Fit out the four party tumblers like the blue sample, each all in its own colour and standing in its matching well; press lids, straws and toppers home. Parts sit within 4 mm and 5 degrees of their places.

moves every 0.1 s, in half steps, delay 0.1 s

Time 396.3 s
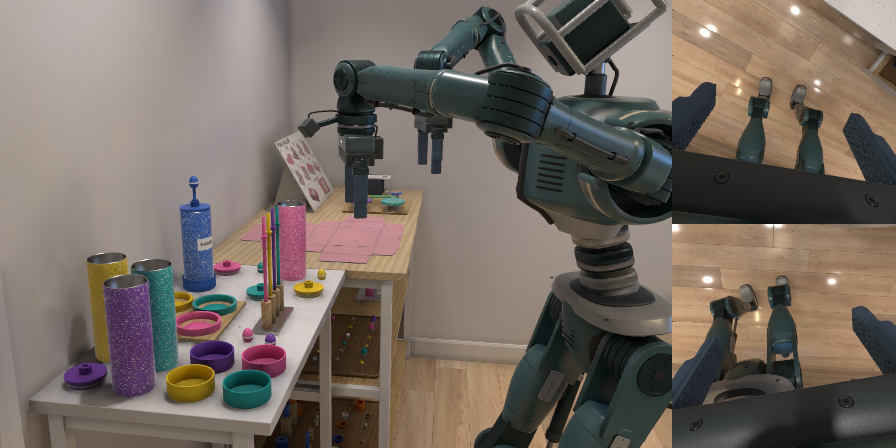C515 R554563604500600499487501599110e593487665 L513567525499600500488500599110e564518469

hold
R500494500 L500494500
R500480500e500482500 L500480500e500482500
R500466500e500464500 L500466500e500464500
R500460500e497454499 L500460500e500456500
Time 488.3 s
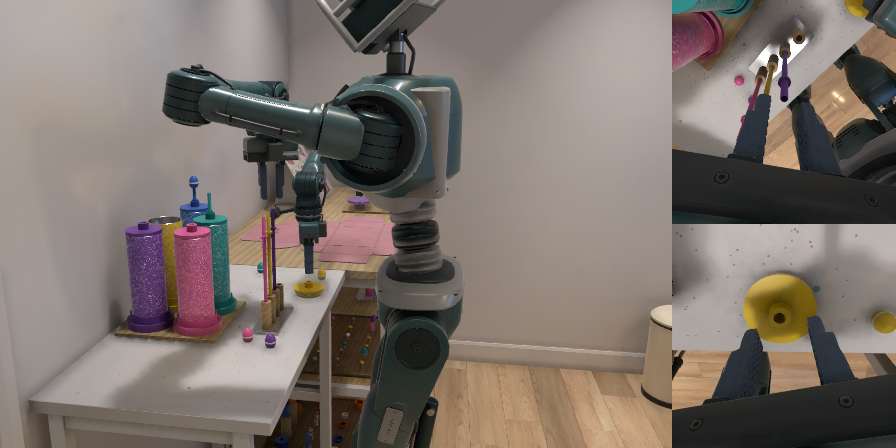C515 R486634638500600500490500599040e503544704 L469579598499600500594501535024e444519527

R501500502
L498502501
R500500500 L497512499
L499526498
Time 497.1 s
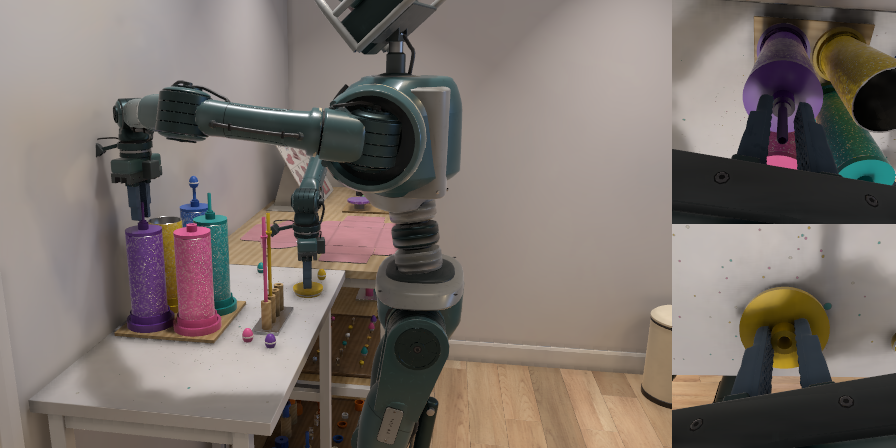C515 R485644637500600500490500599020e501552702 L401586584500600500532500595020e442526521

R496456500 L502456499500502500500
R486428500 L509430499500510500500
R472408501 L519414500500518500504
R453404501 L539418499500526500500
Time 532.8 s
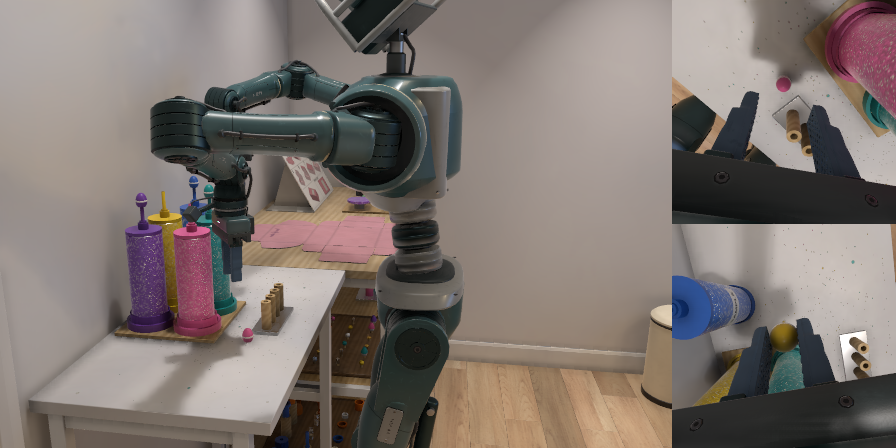C515 R440578632504594534600500490023e477518680 L453613564500600499452501588044e447529494

R405452440499470503500 L519566514501460502500e489538528
R406458441501470502500 L514568510502462499500
R405464440501470502500 L509566506500464500500
R409476442499470503500 L505562504501472502500
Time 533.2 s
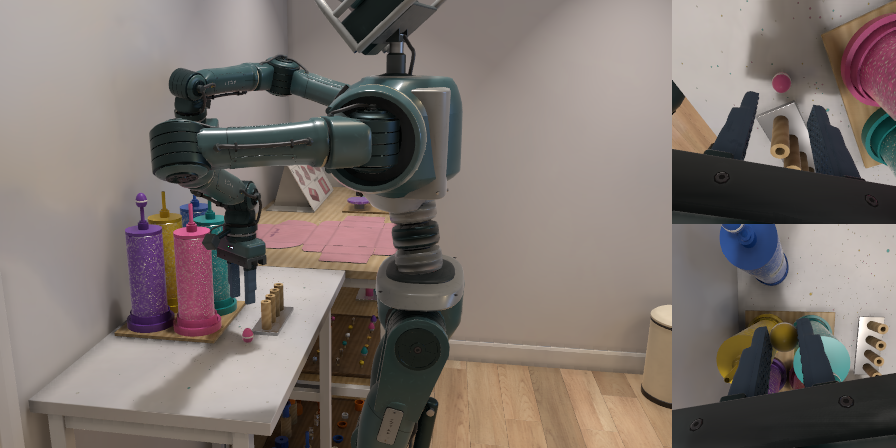C515 R421569619497594534599499512023e468515664 L457627567500600500429501571044e445538500

R417492448499474503500 L501552502501484502500
R443516465499484503500 L501530502
R468532483499492503500 L500510500
R488526496
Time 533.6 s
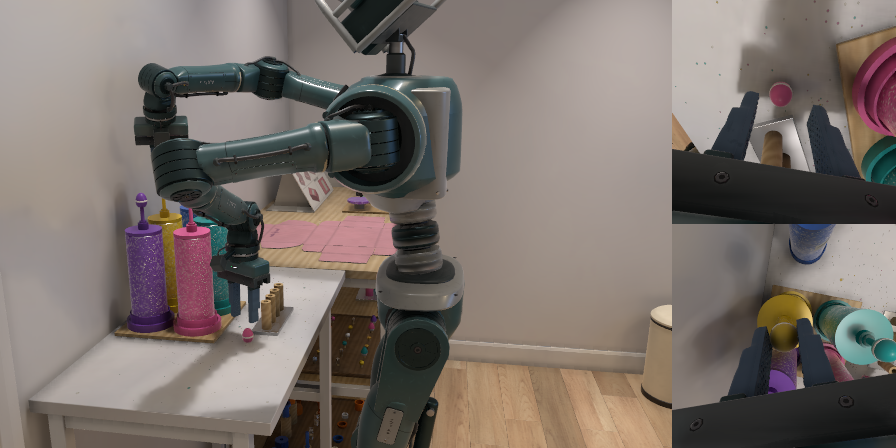C515 R407569609491594533596500526023e463516648 L458636567500600500422500563044e445546502

R496510500
hold
hold
R499512503 L498512501
R500522504 L498524501
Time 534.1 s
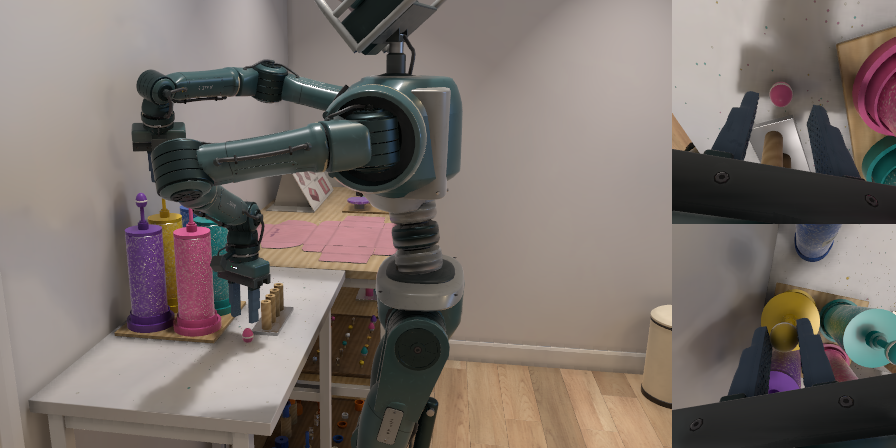C515 R406571609491594532596500527023e463518647 L458636567500600500423500563044e445546502

R500526504 L498540501
R499522503 L497548499
R500520500 L499546498
R500518500 L500532500500500500468
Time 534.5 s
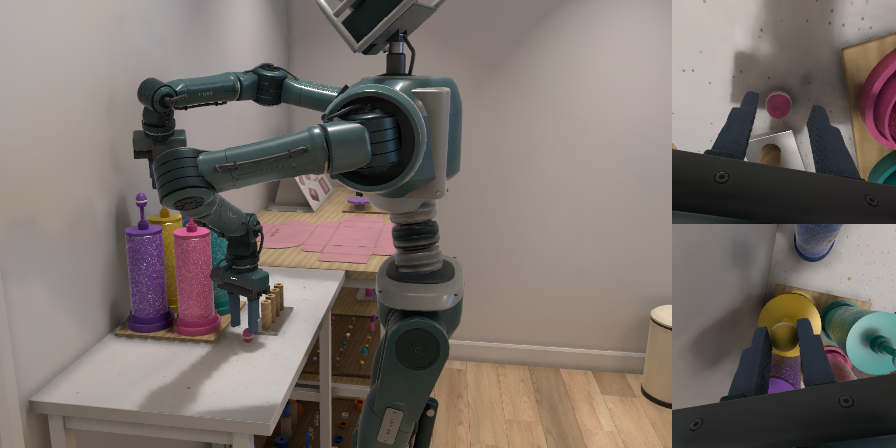C515 R406575609491594532596500527023e462520648 L457643567500600500423500563044e445550503

R500516500 L501518502
R500512500
R500512500 L499502498
hold
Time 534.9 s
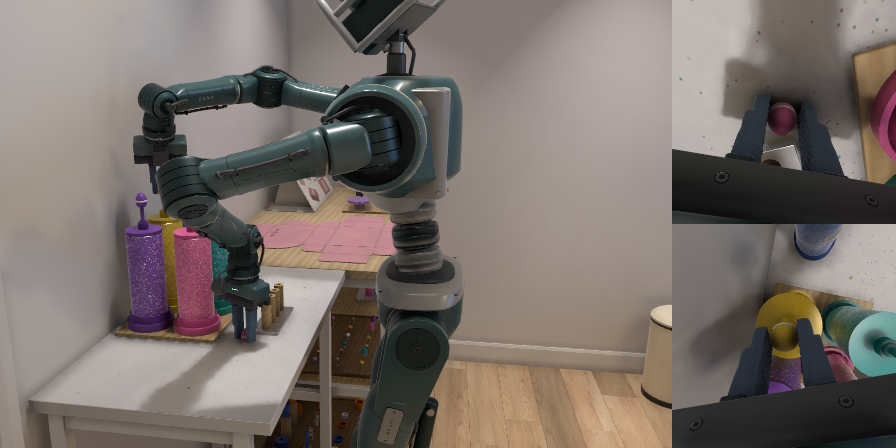C515 R406578609490594532596501527023e462521648 L457647567500600500423500563024e445553504

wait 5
L498502501
hold
hold
R498502501500500500500
hold
hold
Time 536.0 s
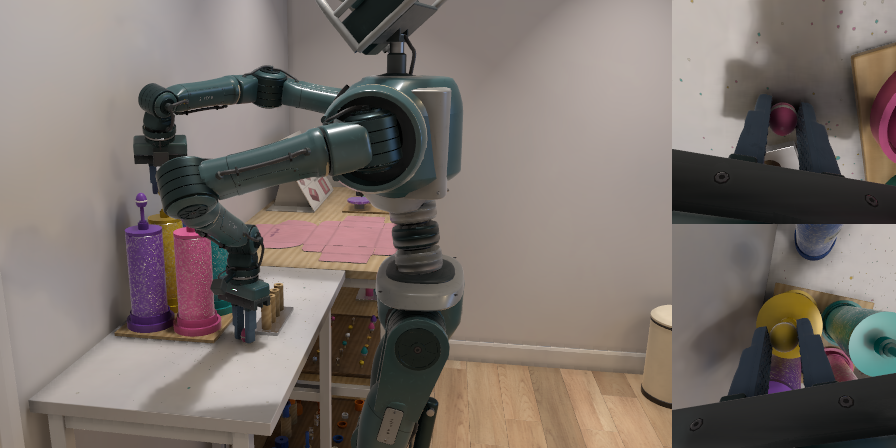C515 R406578609490594533596501527023e462521648 L457647567500600500423500563023e445553504

hold
R500500500
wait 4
R498500501500500500514
R498500501500500500513
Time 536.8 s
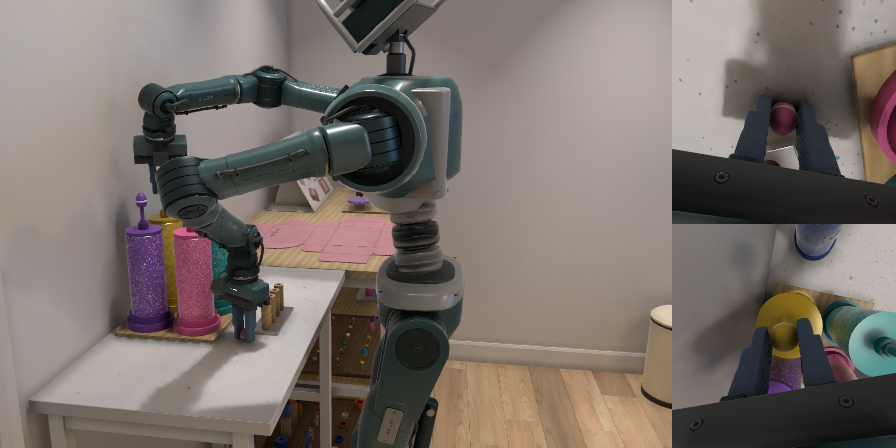C515 R406578609490594533596501527023e462521648 L457647567500600500423500563023e445553504

hold
hold
R500492500
R500478500
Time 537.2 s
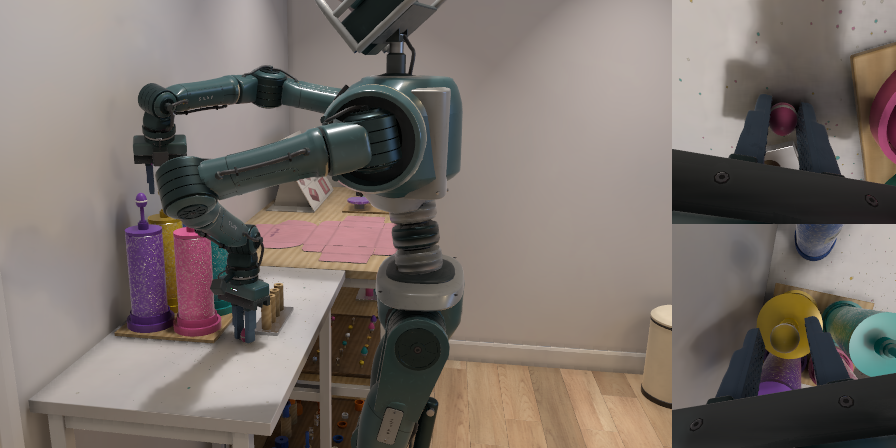C515 R406578609490594533596501527036e462521648 L457647567500600500423500563023e445553504

R506456501499498498534
R517432504493492497500
R539424509491486496500 L498488501500502500500
R565436513488484496500 L498466501500506500500
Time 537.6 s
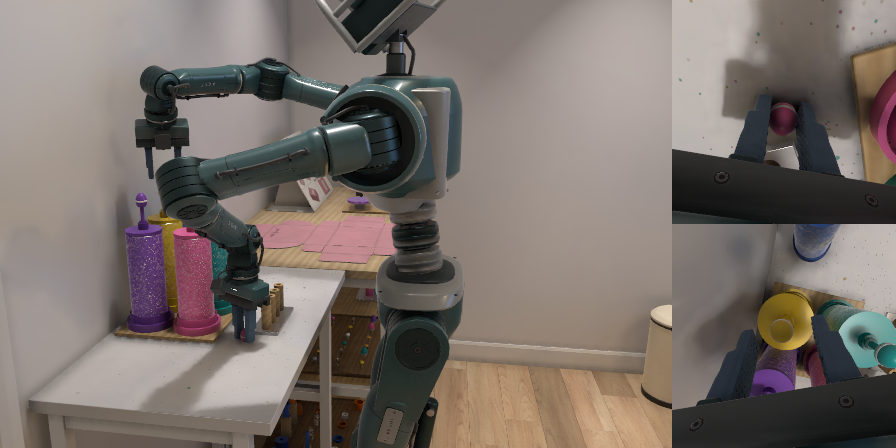C515 R408567610490595530595500531051e463517649 L457647567500600500423500563023e445553504

R587458518487484494500 L498434501500516500500
R599478522487484494500 L498408501500528500500
R605494523489482493500 L495392503499536498500
R608504524487482491500 L493386504499540498500
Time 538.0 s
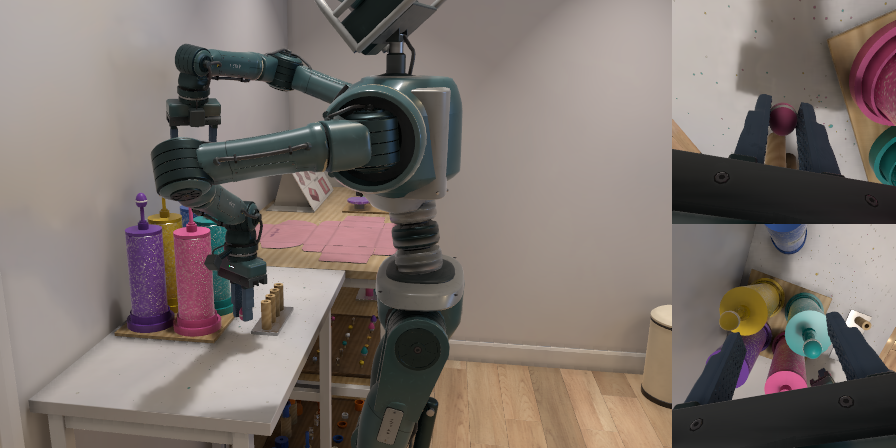C515 R426559614490597520591501542070e470512665 L456632567499600500433499574023e445545502

R608512524487482491500 L490388506499542498500e503422486
R609516523487482491500 L485388507499542498500e507424489
R610518525487482491500 L479388508499540498500e510430489
R608518524488482489500 L474390512499540498500
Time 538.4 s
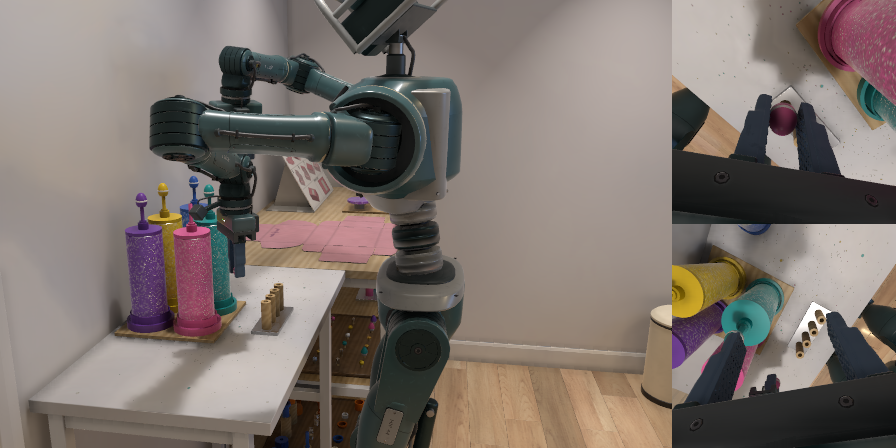C515 R448561619492599510584501554070e480514682 L454609568500600500457500590023e445529499

R609520523488482489500 L464392514500540500500
R609520523488482489500 L456396516502540499500
R594516521492486491500e555514546 L448404519501540497500
R572512516496492493500 L440408521499540498500
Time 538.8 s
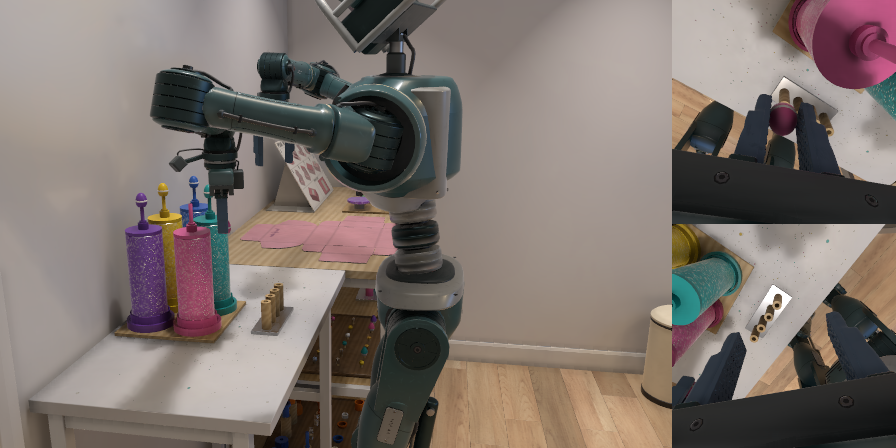C515 R470564624498600501577501564070e491519694 L446587571500600500484500599023e448518497

R544510510 L437418524500540500500
R521506503 L434428523500538500500e499474529
R506502501499500498500 L444454519500528500500
R500500500 L461490513498514501500
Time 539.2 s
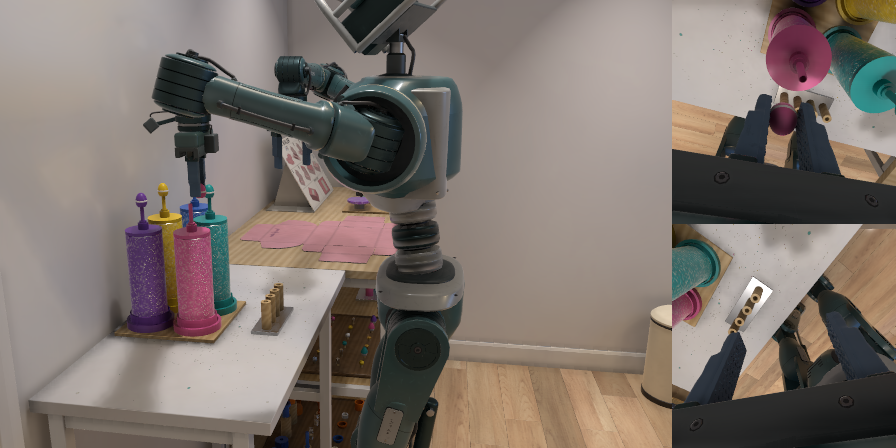C515 R478566626500600500575500566070e497520699 L432570576500600500512500599023e448513501

L479514508500506500500
hold
L497504499501500502500
hold
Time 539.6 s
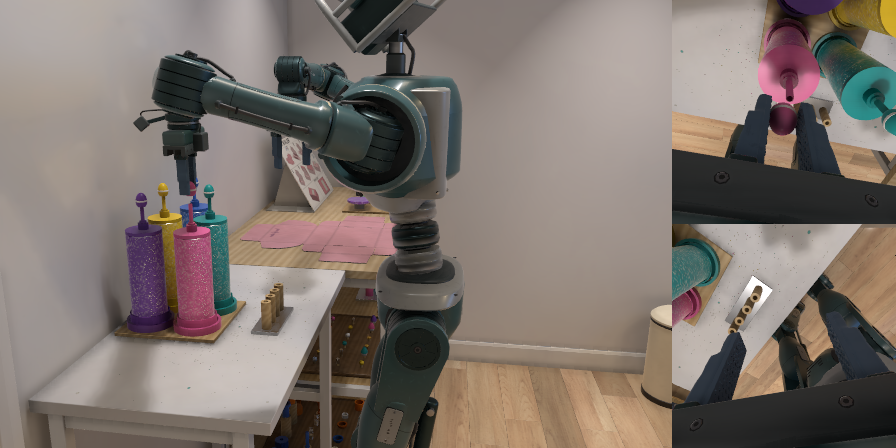C515 R478566626500600500576500566070e497520699 L428571577501600500516500599023e447514505

hold
hold
L497510507
L496520512
L498524511
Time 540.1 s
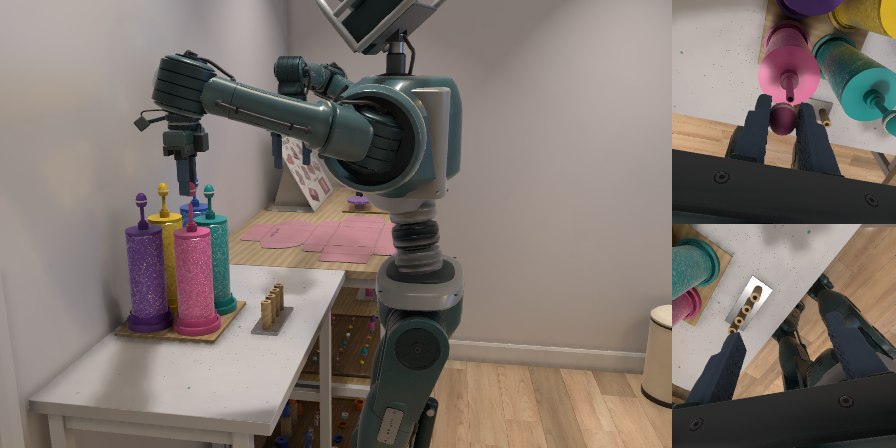C515 R478566626500600500575500566070e497520699 L428572578500600500516500599023e447514505

L500522504
L500518500
L500516500
L500516500
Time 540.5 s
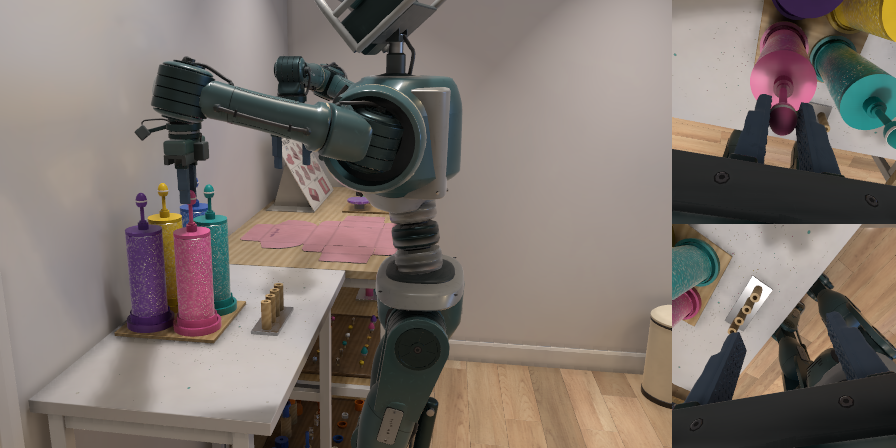C515 R478566626500600500575500566070e497520699 L428577579500600500516500599023e446516506

L500514500
L500508500
hold
hold
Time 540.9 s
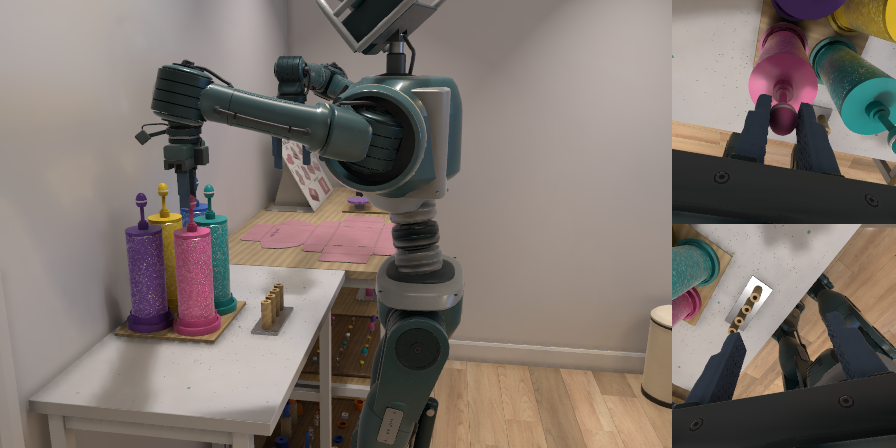C515 R478566626500600500575500566070e497520699 L428579579500600500516500599023e446517506

L500500500
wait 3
L500500500500500500515
L500500500500500500513
hold
